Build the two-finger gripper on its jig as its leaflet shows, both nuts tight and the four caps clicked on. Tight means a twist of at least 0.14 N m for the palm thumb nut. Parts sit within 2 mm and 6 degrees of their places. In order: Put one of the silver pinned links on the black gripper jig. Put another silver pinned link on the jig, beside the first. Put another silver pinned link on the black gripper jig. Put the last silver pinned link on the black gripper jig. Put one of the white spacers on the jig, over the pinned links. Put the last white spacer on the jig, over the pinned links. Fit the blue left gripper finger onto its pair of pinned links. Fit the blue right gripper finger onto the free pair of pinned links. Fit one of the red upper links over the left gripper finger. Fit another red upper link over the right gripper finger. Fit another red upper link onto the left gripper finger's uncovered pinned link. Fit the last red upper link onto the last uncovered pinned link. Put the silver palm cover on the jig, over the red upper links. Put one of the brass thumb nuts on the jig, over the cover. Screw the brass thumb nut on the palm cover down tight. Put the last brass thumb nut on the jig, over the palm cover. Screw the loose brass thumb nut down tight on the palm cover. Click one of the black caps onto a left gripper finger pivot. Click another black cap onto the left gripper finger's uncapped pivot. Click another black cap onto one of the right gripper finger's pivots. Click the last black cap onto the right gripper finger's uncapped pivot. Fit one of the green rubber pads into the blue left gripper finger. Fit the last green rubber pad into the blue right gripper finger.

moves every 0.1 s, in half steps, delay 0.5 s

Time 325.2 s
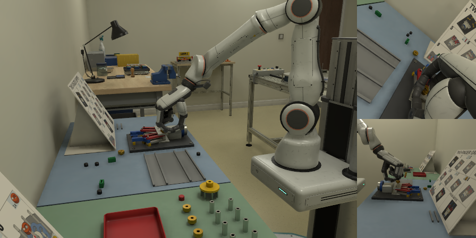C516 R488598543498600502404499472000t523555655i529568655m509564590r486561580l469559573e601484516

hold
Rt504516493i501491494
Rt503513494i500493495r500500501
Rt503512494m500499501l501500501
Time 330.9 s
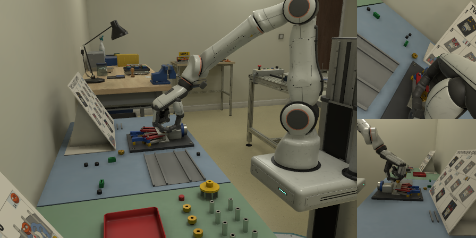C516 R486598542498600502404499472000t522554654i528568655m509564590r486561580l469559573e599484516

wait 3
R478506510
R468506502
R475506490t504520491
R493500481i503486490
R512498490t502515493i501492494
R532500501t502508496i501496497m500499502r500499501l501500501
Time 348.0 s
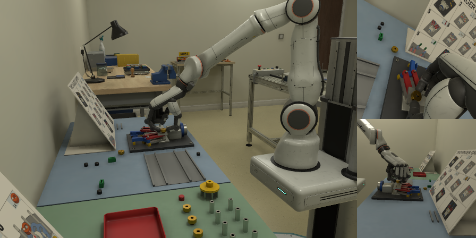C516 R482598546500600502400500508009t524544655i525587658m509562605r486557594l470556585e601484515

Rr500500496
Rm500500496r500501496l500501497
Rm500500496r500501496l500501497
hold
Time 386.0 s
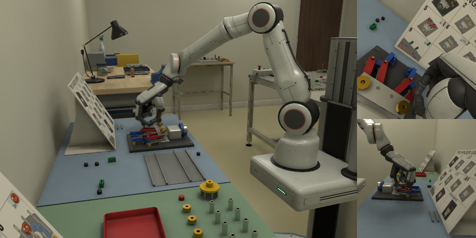C516 R465599568501600502403502474000t520561653i526574657m509563593r486559583l469558575e577490532

R555502505t505504497i502490495
R526500512m500500501r500500501l500500501
R495502510t505506496i502491495l501499502
R455502500t505513493i503485491r500500501l501500501
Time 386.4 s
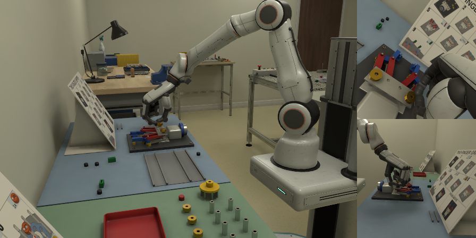C516 R475598571499600503403500474000t520563654i526576657m509563593r486559583l470558575e585488529

R429500486t506516492i503483490m500500498r499501498l501500499
R419498478i503484490m500501497r499501497l500501497
R430496471t505513494i502487492
R467498467t505511495i502489493r500500499l500500499
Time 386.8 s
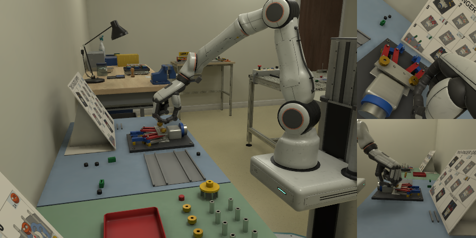C516 R483598574499600502403499475000t521561654i527574657m510563593r486560583l469558575e587487528

R508498471m500499501
R540496491t504509496i499490494r500500501l501500501
R555498508t505508496i499491494m500499502
R564504514t505505497i499492495m499500502r500499502l501500502
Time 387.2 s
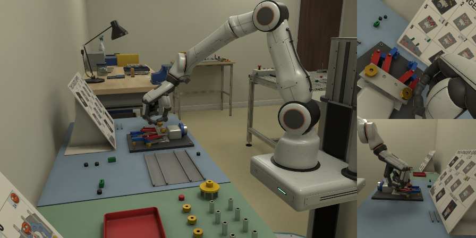C516 R470599572500600502403501474000t521560653i527573657m510563592r486560583l469558575e579490532

R565508516t507506497i501490495l501499502
R568510514t508514492i504479488l501500501
R564508514i505476486m500500498r500501498l500501498
R532502513t504509495i504482490m500501497r500501497
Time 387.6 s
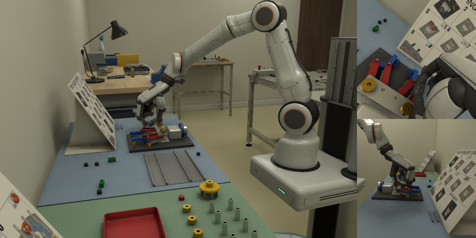C516 R469597568499600503403500474000t519562653i528574657m510563592r486560582l469558574e581488529

R494502513
R455502500t504511494i504483490
R428500484t504513494
R417500477t504513493i504483489r500501499
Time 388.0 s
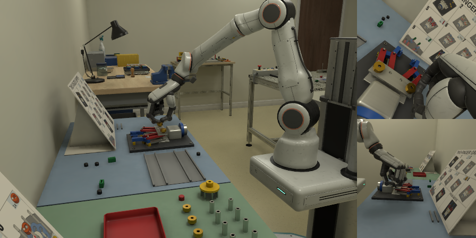C516 R480598573499600503403500475000t523564652i526578659m509563594r486559584l470558576e586487528

R434500475
R483500470
R526498474
R543494489m500500499
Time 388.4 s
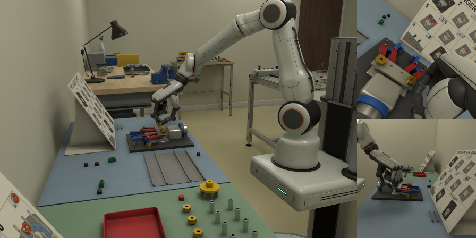C516 R479598574499600502403500474000t523562653i526576658m509564591r486560581l469559574e584488530

R547500496t505510495i503485491
R546508497t505507497i503486492m500500501r500500501
R542512495t505508496i503484491m500499502l501499501
R538514492t505509496i502482490
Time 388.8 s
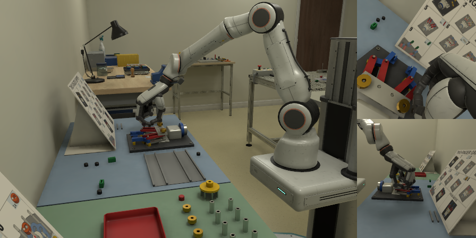C516 R467599569501600502404502474000t523562653i526576658m509564591r486561581l469559574e578490531

R532516491t506511494i504476486m500500499r499500499l501500500
Rl500501499
R526516488i505473485m500501498r499501498l500501498
Rr500501498
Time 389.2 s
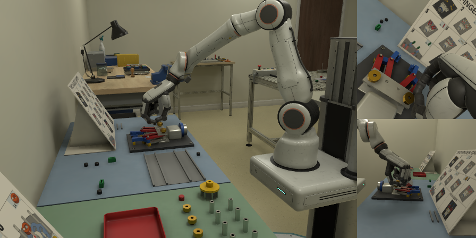C516 R473597570499600503403500474000t521564652i527578658m509564590r486561581l469559574e583488529

hold
R527516490m500500499
R529516493
R531516497
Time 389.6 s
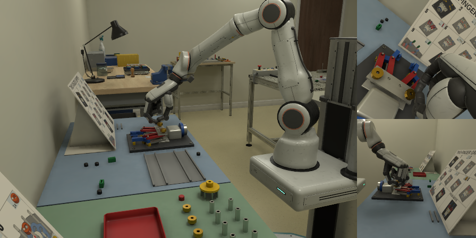C516 R475596570499600503403499475000t521567651i526582659m509563591r485560581l469559574e585487528

R531518497
R527514494
Rt503500500i503484491m500500502r500500501l501500501
R511504484t503503499i503484491m500499503r500499502l501499502
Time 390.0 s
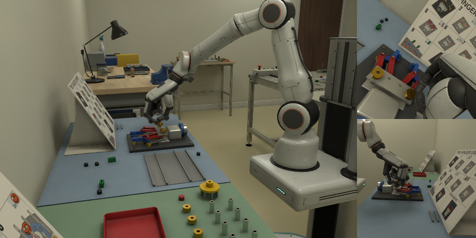C516 R475596570499600503403499475000t520568651i525582659m509564589r486561580l469559572e585487528

Rt504506498i504482489
Rt504509496i505480487
Rt503508496i504481488
Rt503508497m500501500
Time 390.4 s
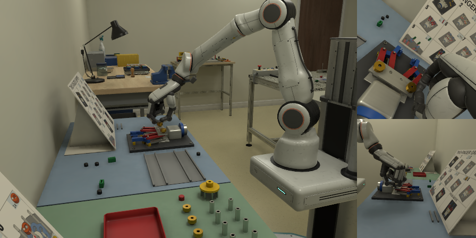C516 R479598572499600503403500476000t523566650i525579660m509564589r486561580l469559572e586487529

hold
Rt503508497i503482489
Rt503506497i503483490m500500501
Rt502504498i500485491r500500501l501500501
Rt501503498i495488492m500499502r500499502l501500502
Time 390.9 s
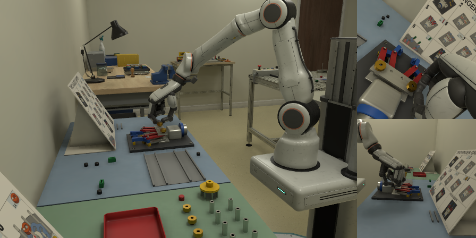C516 R479598572499600503403500476000t523564652i526579660m509563592r486560582l469558574e586487528

Rt502507496i499485490
Rt503509495i502482489r499500500l501500500
Rt504511495i504481488m500500499r500501499l500500499
Rt504510495m500501498r500501498
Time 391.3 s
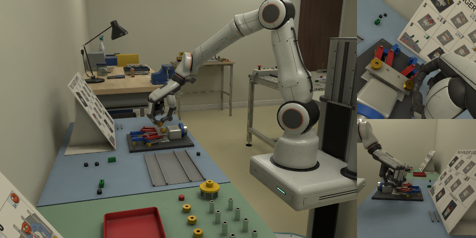C516 R478598574500600502403500477000t525564652i532578660m509563592r486560582l469558574e585487529

Rt503508496i501483489l500500499
Ri503484490
Rm500500501
Rt504509496i504483490
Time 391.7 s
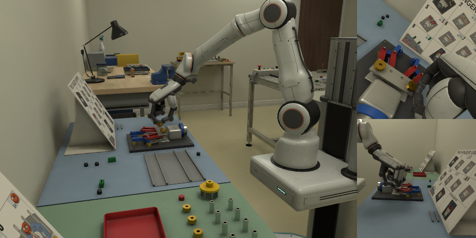C516 R479598573499600503403500476000t523563652i528578660m509562594r486559583l470558576e586487528

hold
hold
R512504478t503508496i503484490
R515502476i503485491
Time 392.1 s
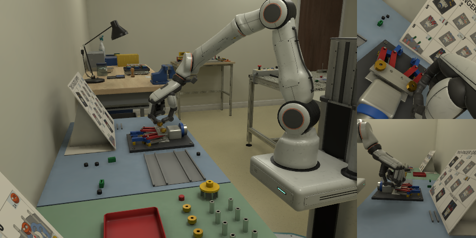C516 R479598572499600503403500476000t522563652i526578659m509563592r486560582l469558574e586487528

R517502475i503484490r500500501l501500501
R517504475t504508496i504483490
R517504475
R518504477
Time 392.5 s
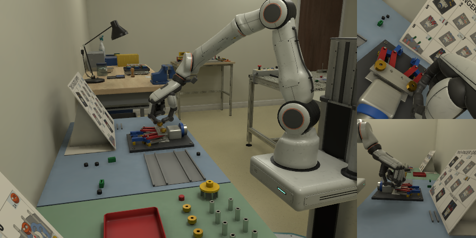C516 R479598572499600503403500476000t522563652i526578659m509563592r486560582l469558574e586487528

Rt502505498i499484491
Rt501505497m500500501
R523504462t501506497i496485491
Rt502505497i500485491
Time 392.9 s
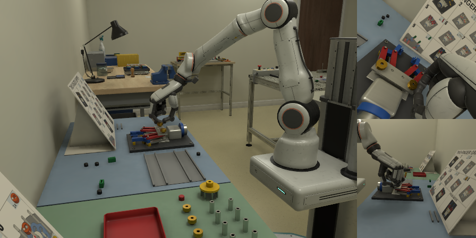C516 R480598574499600503403500477000t524564652i530579660m509563593r486560583l469558575e587487528

Rt502504498i501486492m500499501r500499501l500500501
Ri503485492
Rt503505497i503484491
hold
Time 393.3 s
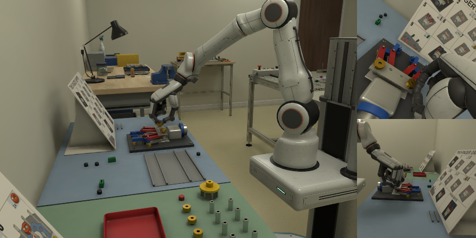C516 R481598573500600502402500478000t523564652i527579660m509563593r486560583l470558575e587487527

hold
Rt503506497
hold
Rr500501499
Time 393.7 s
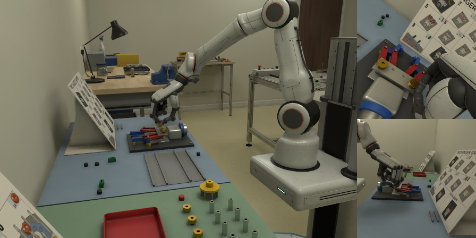C516 R481598572499600502403500477000t523564652i525579660m509562594r486559584l469558576e588487527

hold
hold
Rl501500500
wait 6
R507502488
R501498502
R495480503i502484491
R493462493t503506497
R499464458t503508496i502485491
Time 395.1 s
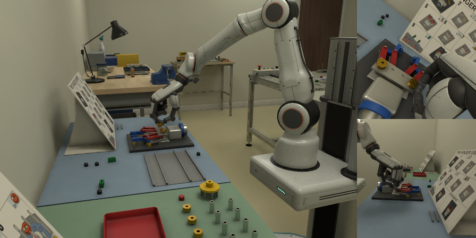C516 R481598573499600502403500477000t523564652i526579660m509562594r486560583l470558576e587487527

R508484426t503511494i503483489m500501499r499500499l500500499
R513502413t503512494m500501498
R516512421t502510495i499486490r499500498l500500499
R511520446r500500499
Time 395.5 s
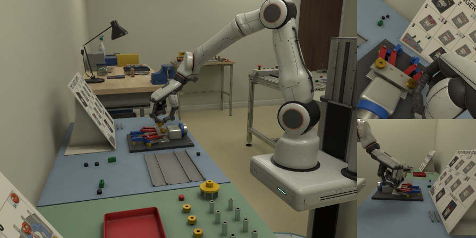C516 R480595573500600501403500475000t523562653i527576659m509562594r486560583l470558576e587487528

R505524471
R502516489t503511495i501485490
Rt504512494i502484489l501500499
Ri500485490m500500499r500501499
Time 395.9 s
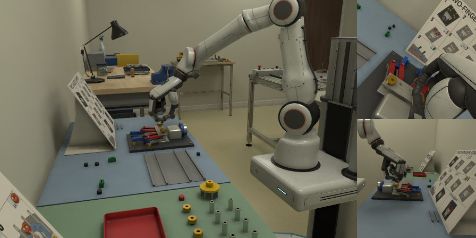C516 R481593558500600503403500474000t523562653i528576659m509563593r485560583l469558575e594485520

Rt502510495i498486491
hold
R500498500
Ri502486491m500500501
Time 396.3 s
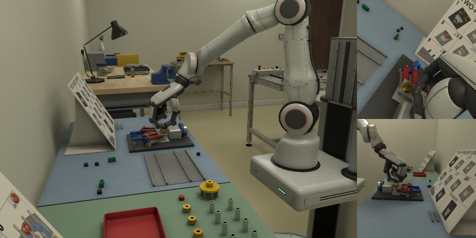C516 R482597552500600503403500474000t524562653i531575659m509563592r486560582l469558575e595485520

Rr500500501
hold
Rt504511495
hold
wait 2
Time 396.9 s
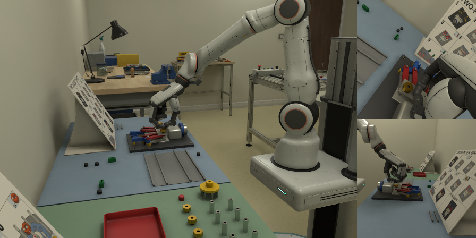C516 R482597552500600502403500474000t523562653i528575658m509563592r486560581l469558574e595485520

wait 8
R498502497
R495506496
R499506491
R506502487
R512500485
R516500480
R518500479
R519502478t504509495i502486491l500500501
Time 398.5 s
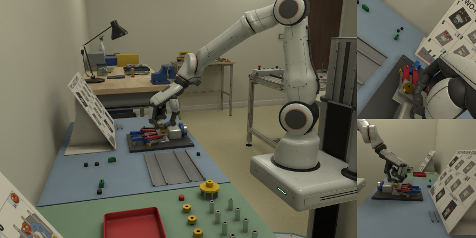C516 R482598552500600502403500474000t523562653i528575658m509563592r486560582l469558574e594485520

R520502480t503507496i502487492
R520502480t503505497i501487492m500499501r500499501
Rt503507497i501486492m500499502l501500501
R513502480t504508496i503485491m500500501
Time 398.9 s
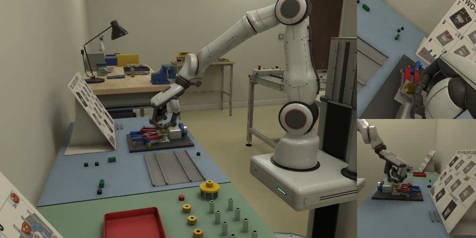C516 R483598551499600503403500475000t523562653i527577659m509563592r486560582l469558574e596484519

Rt504509495i504484490
Rt503506497i503486492
hold
Rt502511494i497483490
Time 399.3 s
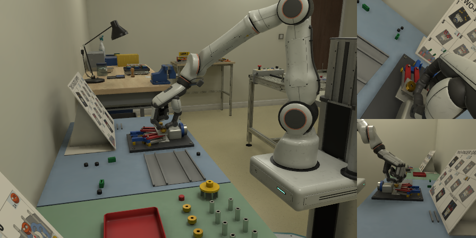C516 R485598551499600502403500476000t523563653i526578659m509563593r486560583l469558575e597484518

Rt504513493i502482489m500500498r499501498l500500499
Rt504512494i503483490l500501498
R506512487
R501510502t505513493m500500499r500501499
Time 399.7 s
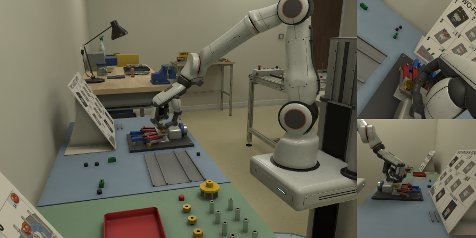C516 R484597553499600503403500477000t525563653i532576658m509563594r486559583l470558575e597484518

R496500512i504483490
R491482513m500501499r500501499
R492468505t504512493i503484490r500500499
R496476500t504512494
